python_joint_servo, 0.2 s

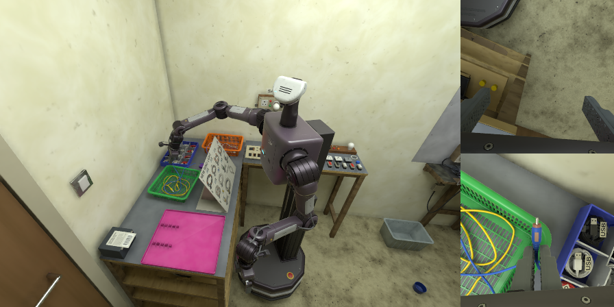R joints 87 48 -105 61 -55 -4 -89, 656 -425 913, 35 -10 -93, 19 -97 18, 7. L joints -17 0 20 120 25 -105 -43, 323 368 841, 0 0 -100, 0 100 0, 110. Torso joints 776. Base. Camera 469 775 1818, -16 -79 -59, -98 19 0
right.servo_j([1.514, 0.840, -1.839, 1.056, -0.960, -0.074, -1.545])
right.gripper.move(0.007)
left.servo_j([-0.301, 0.005, 0.345, 2.088, 0.434, -1.826, -0.750])
left.gripper.move(0.110)
torso.move(0.776)
base.move(0.000, 0.000, 0.000)

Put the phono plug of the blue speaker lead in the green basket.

right.servo_j([1.504, 0.725, -1.894, 0.986, -0.919, -0.028, -1.749])
right.gripper.move(0.000)
left.servo_j([-0.301, 0.005, 0.346, 2.087, 0.434, -1.826, -0.751])
